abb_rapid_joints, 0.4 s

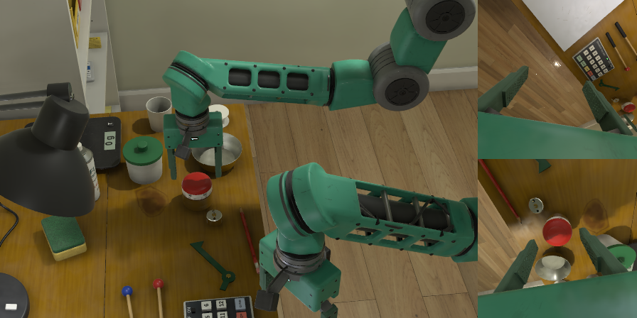R joints 39 -17 21 93 139 120 47, 298 -473 84, 0 0 -100, 80 -60 0, 78. L joints -27 31 -8 95 108 161 135, 476 -4 253, 0 0 -100, 0 -100 0, 104. Torso joints 466. Base. Camera 969 463 1205, -47 -56 -69, -76 65 -1
T_ROB_R: MoveAbsJ [38.5,-16.9,21.0,93.3,139.0,120.3,47.3], vmax, fine, tool0;
T_ROB_R: g_MoveTo 78.0;
T_ROB_L: MoveAbsJ [-26.7,31.3,-8.5,94.6,108.4,161.2,135.1], vmax, fine, tool0;
T_ROB_L: g_MoveTo 104.0;
Set_torso [465.7];
Set_base [0.0,0.0,0.0];

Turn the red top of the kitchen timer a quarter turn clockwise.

T_ROB_R: MoveAbsJ [38.6,-15.1,17.9,90.0,142.6,113.7,50.8], vmax, fine, tool0;
T_ROB_R: g_MoveTo 51.0;
Set_base [0.0,0.2,0.0];
